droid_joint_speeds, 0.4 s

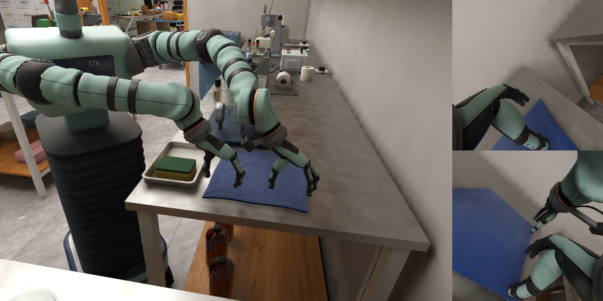R joints 108 6 -86 42 -110 57 -163, 630 171 47, -2 3 -100, 84 55 0, 62, tips 13 2 104, 18 77 106, 3 77 105. L joints 110 39 -121 46 111 -63 96, 745 279 45, 3 -3 -100, -75 -66 0, 72, tips 12 2 104, 18 -82 105, 3 -82 105. Torso joints 184. Camera 1082 -151 427, -71 52 -48, 58 82 3

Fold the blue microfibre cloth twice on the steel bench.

[-0.08, -0.08, -0.03, -0.08, -0.02, -0.08, 0.03, 0.38, 0.000, 0.023, -0.002, 0.000, -0.013, -0.001, 0.000, -0.014, 0.000, -0.08, -0.03, -0.01, -0.01, -0.07, 0.08, 0.03, 0.32, 0.000, -0.024, 0.000, 0.000, 0.019, 0.002, 0.000, 0.021, 0.000, 0.000]
